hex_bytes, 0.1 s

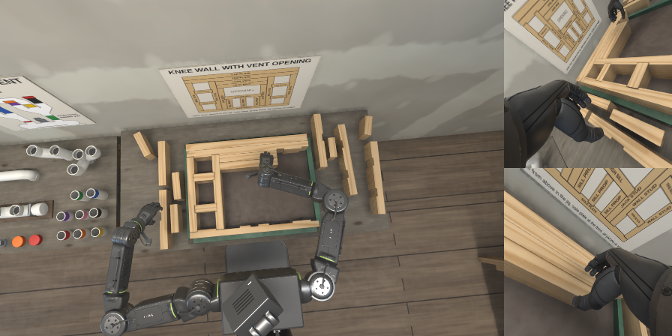R 47 1303 292, -1 100 2, 7 -2 100, 49, tips 12 8 104, 17 70 105, 3 70 106, -10 70 102, -23 72 92. L -424 1211 37, 1 100 0, -40 0 -92, 48, tips 13 -9 104, 18 -70 105, 3 -69 105, -10 -70 102, -23 -72 92. Base. Camera 1460, 0 98 20, 100 0 0

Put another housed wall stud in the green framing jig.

6D48218038048038CD656800800800800800800800800800800800800800800800800800800800800800667800800800800800800800800800800800800800800800800800800
